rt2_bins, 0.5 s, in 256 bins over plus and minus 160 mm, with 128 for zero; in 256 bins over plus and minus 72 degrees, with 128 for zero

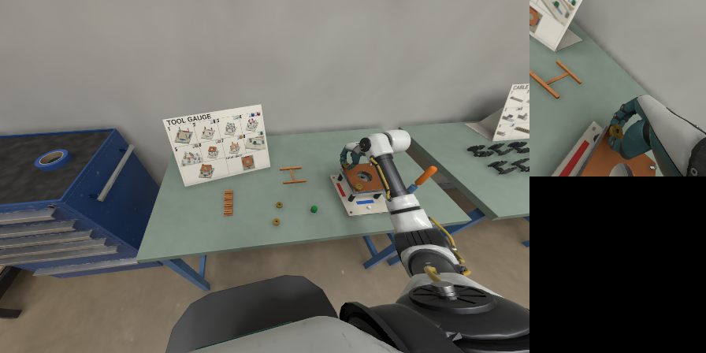R 528 -477 966, 1 1 -100, 100 6 1, 19, tips 14 29 124, 24 61 125, 6 65 125, -10 43 56, -22 42 51. Base. Head -12 48. Camera 73 -22 1502, 65 -14 -75, -21 -98 0

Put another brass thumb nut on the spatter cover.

0 130 128 128 128 129 35 244 128 128 128 128 128 128 128 128 128 128 128 128 128 128 128 128 128 128 128 128
